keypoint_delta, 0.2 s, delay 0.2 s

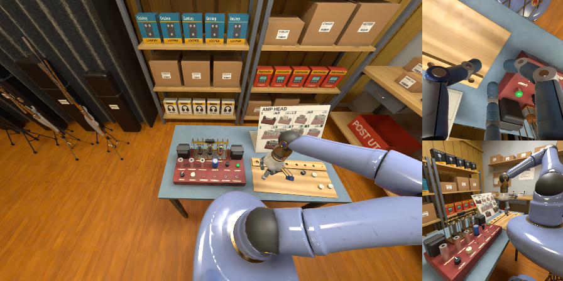R 273 647 304, -3 100 -2, -99 -2 10, 36, tips 0 -26 147, 22 13 146, -22 13 147. Base. Head 0 52. Camera 795, 0 79 61, 100 0 0

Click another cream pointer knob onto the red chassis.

R607500492494500480509501527t500500500i499499500m501499500 B500500500
